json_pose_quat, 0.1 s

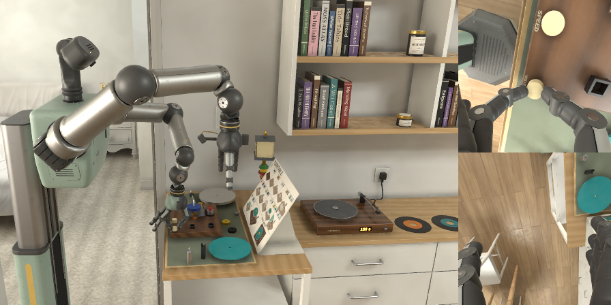R 571 -199 453, 0 0 -100, 0 100 0, 126, tips 0 -75 145, 23 74 147, 0 74 147, -23 74 147. L 365 202 66, -8 1 -100, 97 24 -8, 13, tips 0 16 144, 23 -94 136, 0 -15 146, -23 -87 140. Base. Camera 519 -1475 954, 4 95 -32, 100 -3 2
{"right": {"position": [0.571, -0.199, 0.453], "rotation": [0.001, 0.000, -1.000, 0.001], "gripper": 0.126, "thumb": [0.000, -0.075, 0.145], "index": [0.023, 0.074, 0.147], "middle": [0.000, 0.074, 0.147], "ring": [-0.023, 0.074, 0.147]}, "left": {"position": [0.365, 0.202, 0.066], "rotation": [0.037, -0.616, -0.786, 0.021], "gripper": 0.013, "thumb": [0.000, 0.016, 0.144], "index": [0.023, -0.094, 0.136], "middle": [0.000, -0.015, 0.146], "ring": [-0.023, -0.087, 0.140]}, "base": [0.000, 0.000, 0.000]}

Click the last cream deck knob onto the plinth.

{"left": {"gripper": 0.000, "thumb": [0.000, 0.013, 0.143], "index": [0.023, -0.096, 0.136], "middle": [0.000, -0.011, 0.145], "ring": [-0.023, -0.090, 0.139]}}
